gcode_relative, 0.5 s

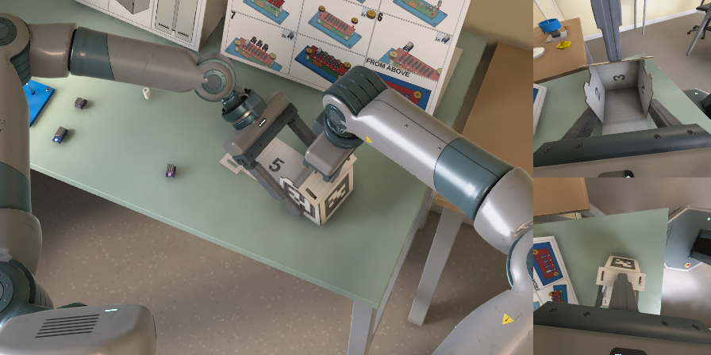R 559 64 117, 1 15 -99, -100 1 -1, 0. L 561 101 17, -1 -79 -62, -100 0 1, 93. Base. Camera 53 -283 1284, 33 32 -89, 62 -79 -5

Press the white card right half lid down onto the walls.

T1 G91 G1 X0.1 Y2.7 Z-6.6 A-4.2 B-0.1 C0.0 S0.3
T2 G91 G1 X0.0 Y0.0 Z0.0 A0.0 B0.0 C0.0 S92.5
